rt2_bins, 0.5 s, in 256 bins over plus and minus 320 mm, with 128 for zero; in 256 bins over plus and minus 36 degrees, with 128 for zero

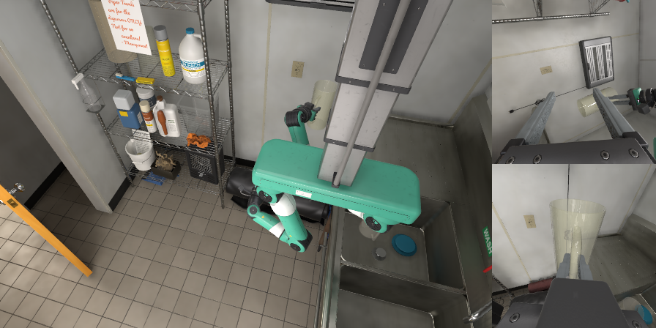R 439 116 1339, 87 -27 -40, -30 -96 0, 14. L 249 289 1111, 93 5 35, -35 -12 93, 71. Base. Camera -672 88 2222, 61 20 -77, 31 -95 0

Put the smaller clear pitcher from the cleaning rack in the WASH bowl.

0 125 99 104 129 124 91 254 128 128 128 128 128 128 28 128 128 128
